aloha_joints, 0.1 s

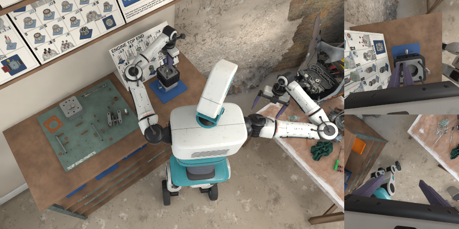R joints 73 109 -56 135 -63 104 -119, 196 -388 179, -18 10 -98, -50 -87 0, 128. L joints 105 18 -95 63 -77 95 -15, 567 119 197, 1 -1 -100, -87 -50 0, 10. Torso joints 402. Base. Camera -411 228 1465, 44 -6 -89, -10 -99 2
[1.829, 0.316, -1.662, 1.104, -1.345, 1.662, -0.259, 0.08, 1.266, 1.896, -0.972, 2.349, -1.101, 1.824, -2.080, 1.00, 0.402, 0.000, 0.000, 0.000]

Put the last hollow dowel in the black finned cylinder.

[1.818, 0.320, -1.666, 1.109, -1.350, 1.652, -0.260, 0.00, 1.265, 1.893, -0.971, 2.348, -1.102, 1.825, -2.077, 1.00, 0.402, 0.000, 0.000, 0.000]
